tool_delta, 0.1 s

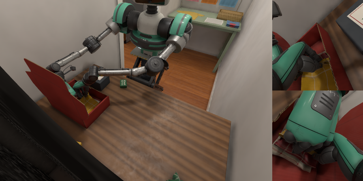R -358 638 525, -9 99 -11, 78 0 -63, 0, tips 17 34 125, 21 50 125, 4 50 126, -13 47 122, -27 49 109. L -310 639 598, -5 99 -13, 93 0 -38, 1, tips 14 -36 126, 21 -52 126, 4 -51 126, -13 -49 122, -28 -49 109. Base. Camera 694, 3 70 71, 100 -4 0

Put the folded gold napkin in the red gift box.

R499485506500500500501t500515495i499492497m500497498r500500500l500500500 L504485504500500500499t502483495i500509497m500504497r501503498l500499500
